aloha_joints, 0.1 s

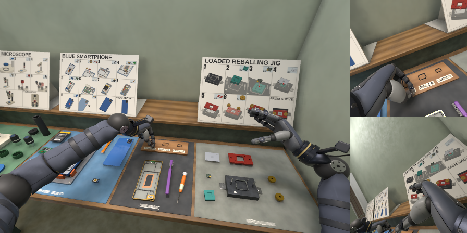R joints 22 20 10 97 99 -55 9, 589 -198 1008, 13 99 -6, 90 -10 42, 96, tips 15 -12 123, 21 106 124, 4 106 125, -13 107 122, -28 104 102. L joints 56 44 -55 92 53 -61 51, 641 186 832, 1 -34 -94, -100 -5 0, 3, tips 15 -33 124, 16 -58 126, 6 -44 64, -10 -42 57, -22 -41 52. Torso joints 594. Base. Camera 138 12 1325, 82 11 -56, 14 -99 0
[0.983, 0.763, -0.968, 1.612, 0.932, -1.060, 0.893, 0.03, 0.015, -0.033, 0.124, 0.016, -0.058, 0.126, 0.006, -0.044, 0.064, -0.010, -0.042, 0.057, -0.022, -0.041, 0.052, 0.387, 0.343, 0.169, 1.694, 1.722, -0.966, 0.152, 1.00, 0.015, -0.012, 0.123, 0.021, 0.106, 0.124, 0.004, 0.106, 0.125, -0.013, 0.107, 0.122, -0.028, 0.104, 0.102, 0.594, 0.000, 0.000, 0.000]

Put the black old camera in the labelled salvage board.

[1.006, 0.718, -0.965, 1.465, 0.963, -1.015, 0.797, 0.00, 0.016, -0.046, 0.121, 0.018, -0.046, 0.121, 0.006, -0.045, 0.064, -0.010, -0.043, 0.056, -0.021, -0.041, 0.052, 0.387, 0.343, 0.170, 1.694, 1.723, -0.966, 0.151, 1.00, 0.015, -0.012, 0.123, 0.021, 0.106, 0.124, 0.004, 0.106, 0.125, -0.013, 0.107, 0.122, -0.028, 0.104, 0.102, 0.594, 0.000, 0.000, 0.000]
